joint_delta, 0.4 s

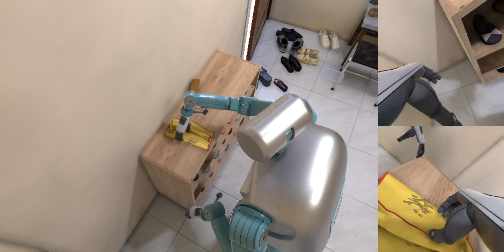R joints 65 19 -38 67 69 -80 -61, 617 -122 637, 0 -3 -100, 9 100 -3, 41, tips 15 21 124, 21 78 125, 3 78 125. L joints -3 24 -29 131 -13 -85 56, 342 191 543, -19 -7 -98, -92 -33 20, 96, tips 15 12 123, 21 -106 124, 4 -106 125. Torso joints 113. Camera 169 425 1853, 32 -42 -85, -86 -51 -7

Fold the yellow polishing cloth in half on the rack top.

R497507503502504498494516t500491500i500510500m501509500
